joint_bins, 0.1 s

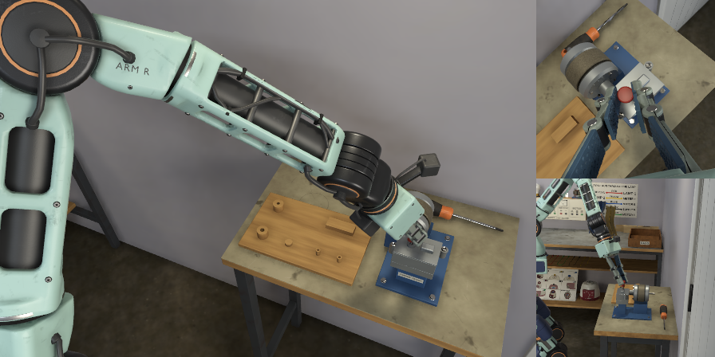R joints 5 34 -55 115 73 26 -61, 408 -435 142, 34 -40 -85, -75 -66 2, 19. Torso joints 331. Base. Camera -95 -310 773, 69 15 -71, 14 -99 -8

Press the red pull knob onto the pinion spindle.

128 128 128 128 128 128 128 0 128 128 128 128
